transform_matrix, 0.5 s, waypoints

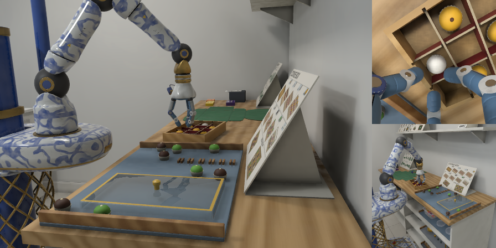R 483 165 77, 1 0 -100, 95 31 1, 29, tips 0 -23 147, 19 11 147, -19 11 146. Base. Camera 729 -1019 307, -20 96 -19, 98 19 -4
matrix: -0.311 0.950 0.007 0.483 0.950 0.311 0.002 0.165 0.000 0.008 -1.000 0.077; gripper: 0.029; thumb: 0.000 -0.023 0.147; index: 0.019 0.011 0.147; middle: -0.019 0.011 0.146
base: 0.000 0.000 0.000

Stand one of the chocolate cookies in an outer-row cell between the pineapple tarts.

matrix: -0.082 0.997 -0.001 0.468 0.997 0.082 0.000 0.120 0.001 -0.001 -1.000 0.101; gripper: 0.043; thumb: 0.000 -0.030 0.147; index: 0.026 0.015 0.147; middle: -0.026 0.015 0.146
